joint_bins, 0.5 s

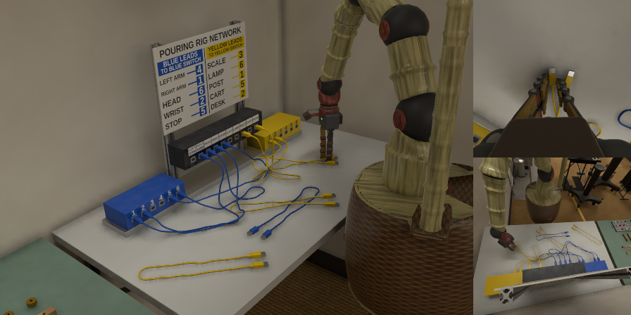R joints 51 30 31 92 0 28 96, 381 -434 21, 0 1 -100, -54 84 1, 18. Torso joints 252. Base. Camera -66 1212 864, 40 -80 -44, -90 -42 -6

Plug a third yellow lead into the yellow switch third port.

127 129 128 128 128 128 129 15 128 128 128 128
